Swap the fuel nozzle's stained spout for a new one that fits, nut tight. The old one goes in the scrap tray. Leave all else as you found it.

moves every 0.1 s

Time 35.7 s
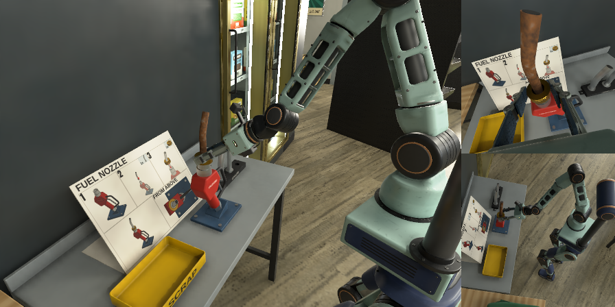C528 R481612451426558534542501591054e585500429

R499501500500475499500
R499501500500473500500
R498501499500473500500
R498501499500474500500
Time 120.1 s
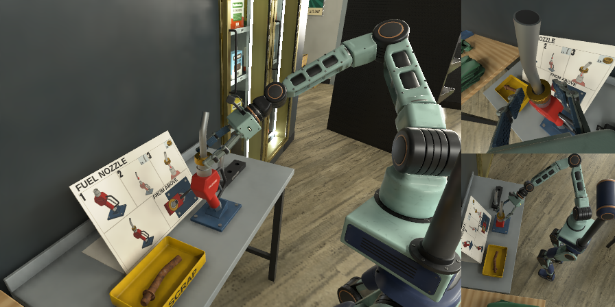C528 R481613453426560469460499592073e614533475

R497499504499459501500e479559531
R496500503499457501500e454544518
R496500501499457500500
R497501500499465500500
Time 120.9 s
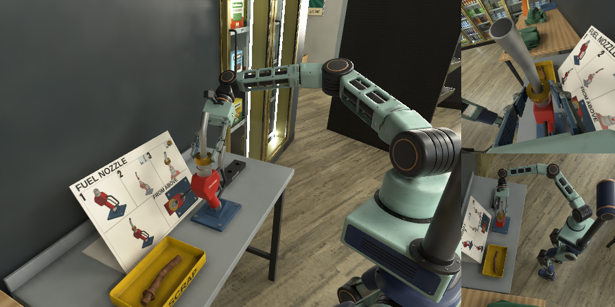C528 R481612454473559423406500533054e583560483

R499500499500508500500
R500500499500519501500
R500500499500530501500e556475504
R500500498500537500500
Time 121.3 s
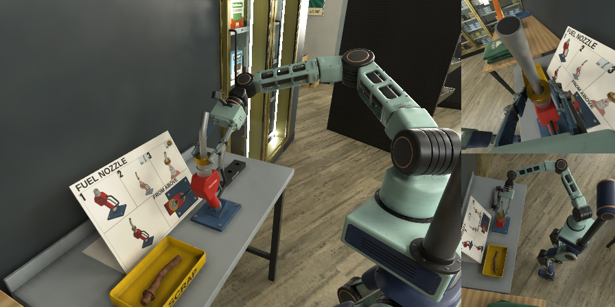C528 R481613453449558437422500563054e598553484

R500500497500539500500
R499500497500540500500
R499500496500540499500
R499500495500538499500
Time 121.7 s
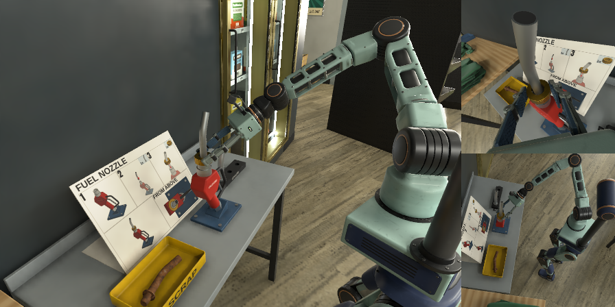C528 R481613452421558479474500597054e613531474

R498501495499538499500
R498501495499537499500e454445439
R498502495499536499500e447455435
R497501496499533499500e449473444
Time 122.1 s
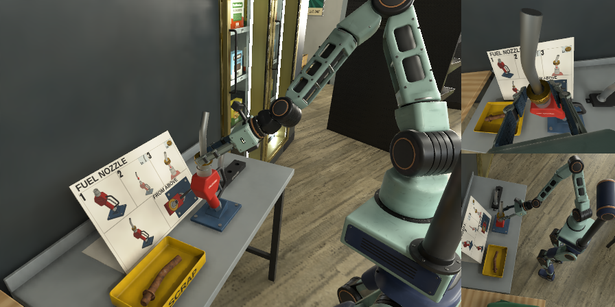C528 R481612451422558526531500595054e595508449

R497501497499533499500e452488457
R497500498499535500500
R496500499499536501500
R496500499500538501500
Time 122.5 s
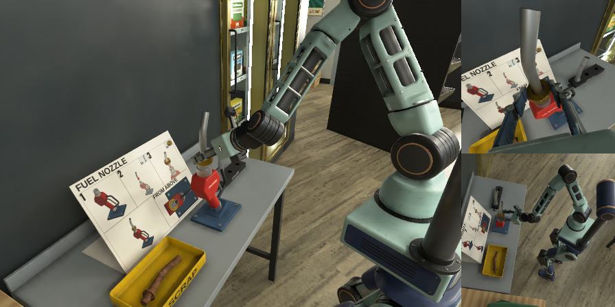C528 R480612450448558563577500564054e574507434

R496500499500539501500
R496500499500539501500e446535493
R496500500500539501500
R496500500500539501500
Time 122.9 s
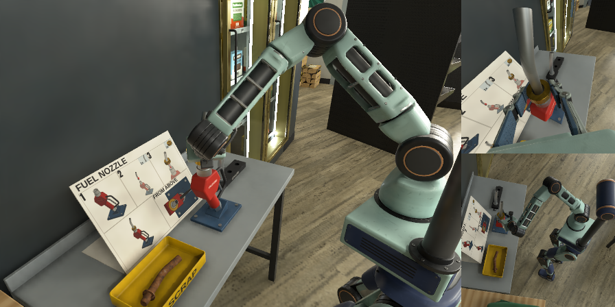C528 R479612450494559581600499507054e551521430

R496500500501538501500
R496500500501534500500
R497500499501525500500e475529481
R498500499501514500500e486514482
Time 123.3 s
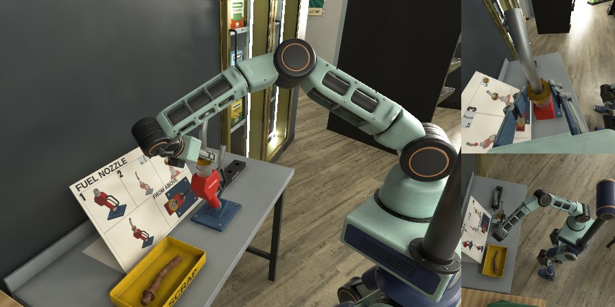C528 R478612450532558575592499461054e535538423

R498500499500506500500
hold
hold
R499500498500493501519
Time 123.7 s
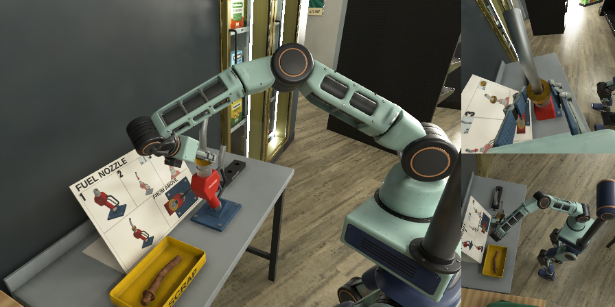C528 R478612450534558574591499459054e533540420

R500500499500485501500
R501500500500473500500
R503500502500463500500
R504499501500456500500
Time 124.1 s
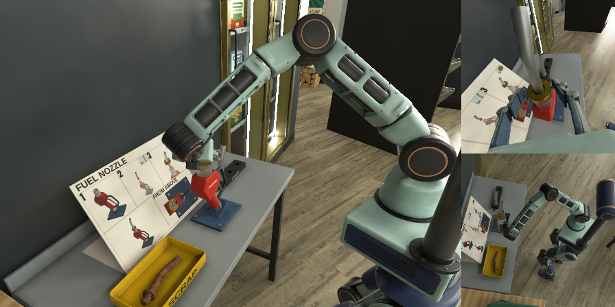C528 R478612450498558582600500503073e543526423

R504499501499452500500
R503500501499452500500
R503501501499452500500
R504502500499456499500
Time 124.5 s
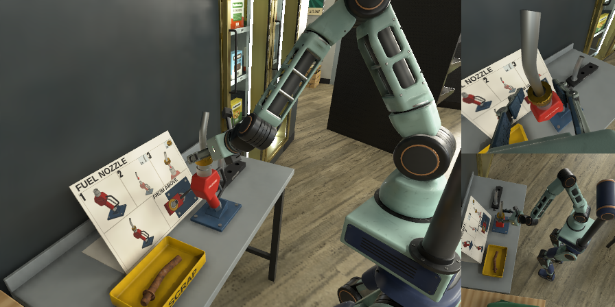C528 R480612451444557560573500568073e569506427

R504502500499464499500e545485512
R501502500499468499500e538493519
R500501501499469500500
R500500501499468500500
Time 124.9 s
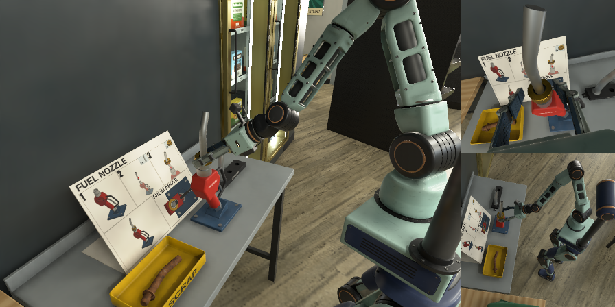C528 R481613450423559526532500595073e586502434

R500500502499469500500
R499499503499469501500
R498497504499468502500
R497496507500468502500
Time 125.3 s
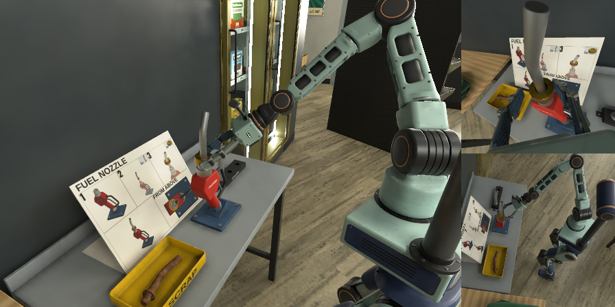C528 R482613451421560488486500599073e606516461

R497497509500468502500e535578563
R496498508500464501500e512576549
R496499505499459501500e483563534
R497501504499456500500e456545519
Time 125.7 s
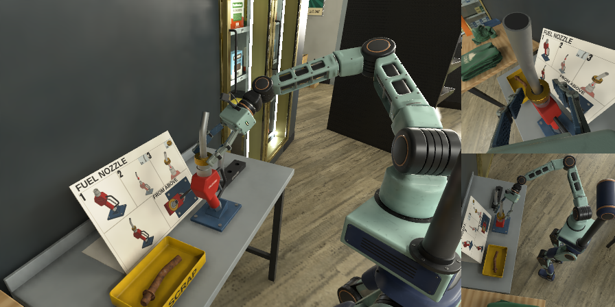C528 R481613454439559448435500576073e610545482

R496499501499457501500e439538509
R497499501499464500500
R498501500499476500500
R499501499500485500467
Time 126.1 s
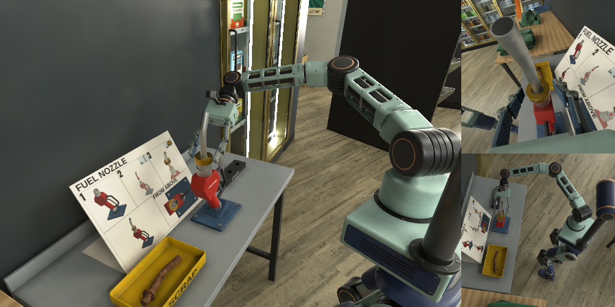C528 R481613454469558424407499537073e587559484

R498501499500492499500
R499500499500500499500
R500500499500508500500
R500500500500518501500
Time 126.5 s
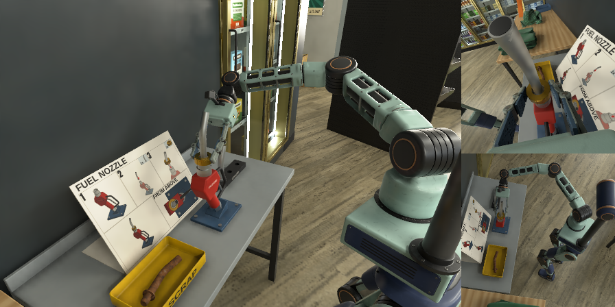C528 R480613454467558426409500541054e586559483

R500499499500528500500e553477504
R501499499500536500500
R501499499500539500500
R501499498500540500500
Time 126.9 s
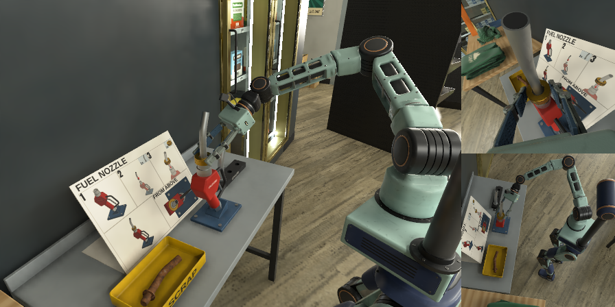C528 R481613453433558454444500583054e608544482

R500499497500540500500
R500499496500540500500
R500500495500539499500
R500501495500537499500
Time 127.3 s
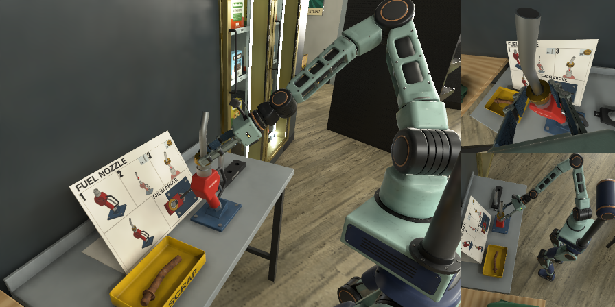C528 R481613452419558502503500600054e607519464

R499501495500537499500
R499501496500536500500
R499500497500536500500
R498499497500536500500
